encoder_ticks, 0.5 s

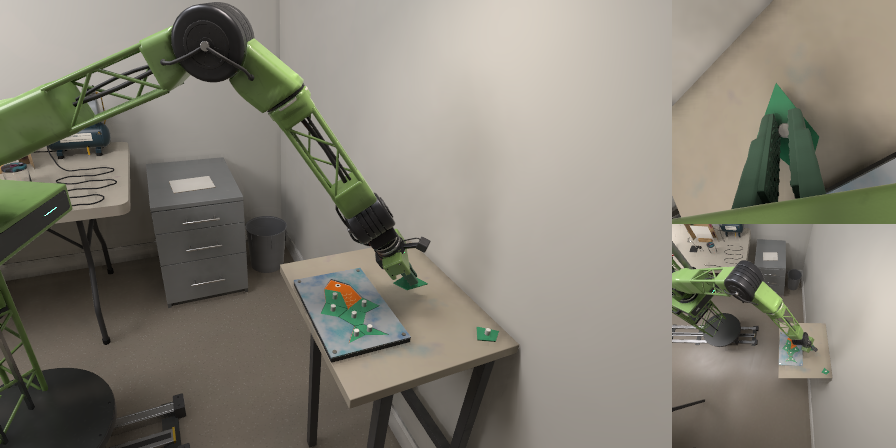R joints -2 60 83 82 10 105, 1125 80 56, 55 20 -81, 4 -98 -21, 10. Torso joints 734. Base. Camera 932 -793 695, -1 87 -49, 100 5 6
2025,2735,2997,2976,2166,3244,10,734,0,0,2048

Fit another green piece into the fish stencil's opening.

1992,2713,3050,3138,1998,3291,0,735,0,0,2048
